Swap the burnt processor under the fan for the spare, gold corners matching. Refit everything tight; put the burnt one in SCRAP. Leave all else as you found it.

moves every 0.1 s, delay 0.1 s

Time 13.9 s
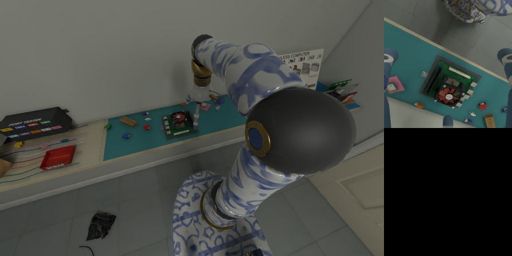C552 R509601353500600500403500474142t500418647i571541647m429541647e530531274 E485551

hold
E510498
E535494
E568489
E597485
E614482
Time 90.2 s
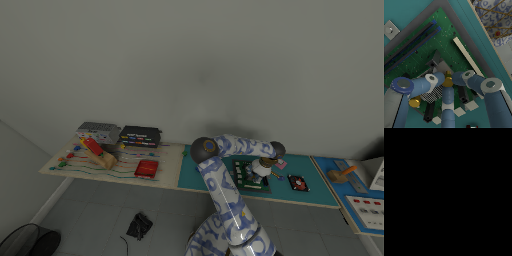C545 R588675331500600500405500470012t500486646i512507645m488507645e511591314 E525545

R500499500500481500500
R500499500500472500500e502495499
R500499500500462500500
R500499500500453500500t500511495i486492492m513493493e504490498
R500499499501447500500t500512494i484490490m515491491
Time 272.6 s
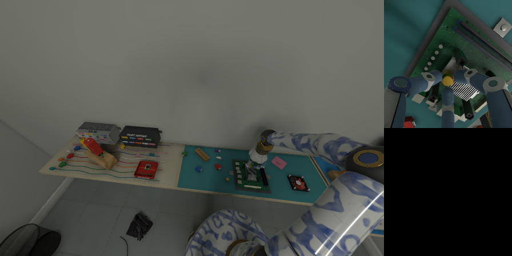C545 R589675347500600500498500400021t500481647i516509646m484509646e598563283 E525545

hold
hold
hold
Rt500505500i496498500m504498500
Rt500504498i496498498m504498498
Rt500503500i499499500m501499500
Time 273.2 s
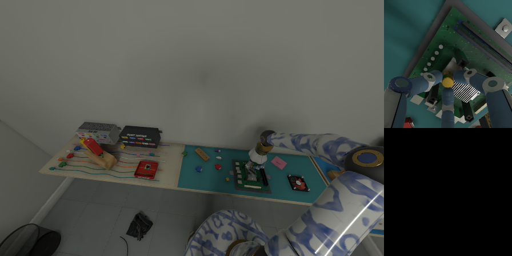C545 R589676347500600500498500400018t500483647i515508647m485508647e598563283 E525545

Rt500502499i498499499m501499499
Rt500507497i494496497m506497497
Rt500511495i488493494m512494494
R500499500500513500500t500512494i487493493m513493493
R500499500500536500500t500511495
R500499500501551500500m511493494
R500499500501556500500
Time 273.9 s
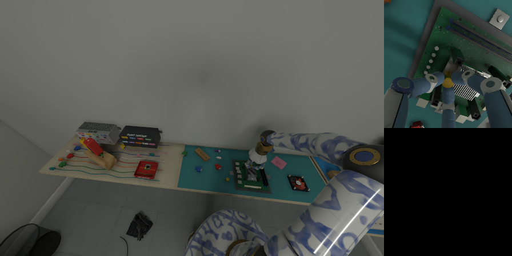C545 R589676347500600500463500407012t500486646i513507646m489508645e594561284 E525545

R500499500500557500500m510492494
R500499500500557500500
R501499501500557500500m504487496
R501500501499557500500i487496493m502487496
R501499501499557499500
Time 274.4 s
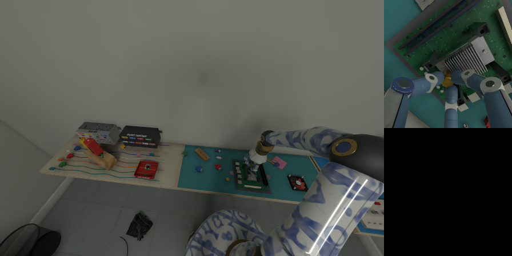C545 R590676347499600501401499488012t500485646i513506645m492510645e585557288 E525545

R501500501500557499500m504486495
R501500500500557500500
R502499500500557500500
R502500500500556500500i489494494m504486494
R501500500500556500500
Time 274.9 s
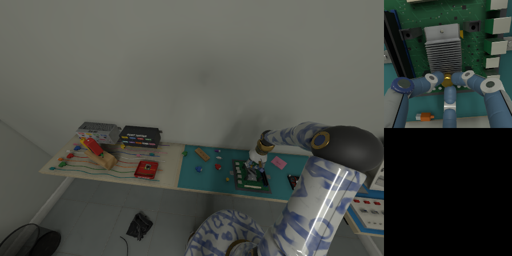C545 R590676347500600500443500582012t500485647i512507645m491509645e576555292 E525545

R501500499499557500500
R502500499499557500500t501512494i489497495m504485495
R502501499499557500500
R501500498500557500500
R501501498500557500500
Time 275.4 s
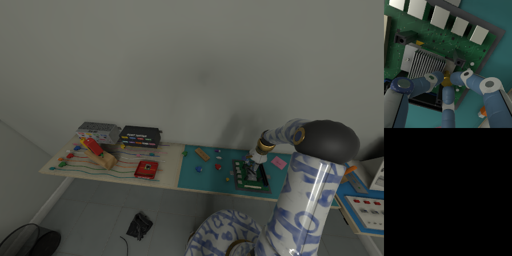C545 R590675348499600500545500589011t500484647i511506645m489507645e568554295 E525545

R501501497499557500500t501511495i493498497m504489496
R500501497499556500500
R499501497499556500500t501512494i493496496m506490495
R499501497499557500500
R499502498499557500500
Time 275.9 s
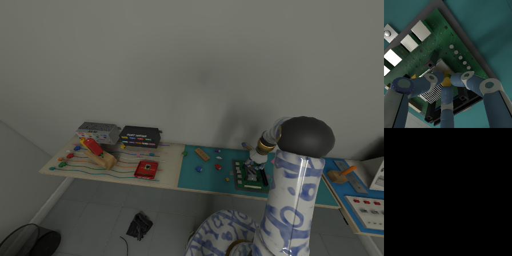C545 R590675347500600501600500503011t500485646i510507645m488505645e558555298 E525545

R499502498499557500500t500507497i499497499m502496499
R498502498499557500500
R498502498500543500500
R498502499500520500500
R499502499
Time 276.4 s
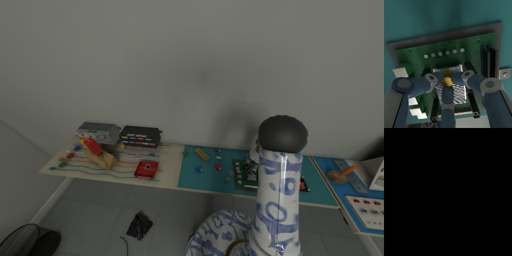C545 R590675347500600501562500422013t500485646i513507646m488507645e551557301 E525545

hold
hold
Rt500503498i498499499m502499499
R499501499499496501500t500499500i500499500m500501500
R499499499499476500500i501500500m499501500
R500498499500454500500t500498500i501501500m498501500
